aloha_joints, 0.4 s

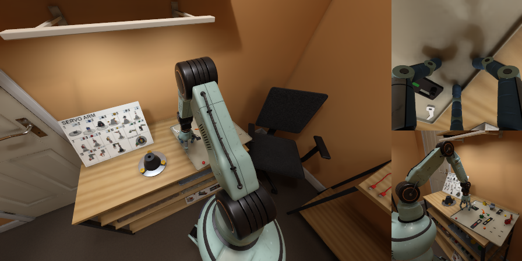R joints 25 42 108 5 24 -102, 423 -204 824, 1 -1 -100, 29 96 -1, 59, tips 0 -38 147, 33 19 147, -33 19 147. Torso joints 302. Base. Head -48 48. Camera 23 151 1553, 45 -50 -74, -74 -67 0
[0.428, 0.742, 1.877, 0.095, 0.420, -1.784, 0.42, 0.000, -0.038, 0.147, 0.033, 0.019, 0.147, -0.033, 0.019, 0.147, 0.302, 0.000, 0.000, 0.000, -0.839, 0.839]

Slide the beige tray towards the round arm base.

[0.428, 0.749, 1.875, 0.096, 0.414, -1.785, 0.42, 0.000, -0.038, 0.147, 0.033, 0.019, 0.147, -0.033, 0.019, 0.147, 0.302, 0.000, 0.000, 0.000, -0.839, 0.839]
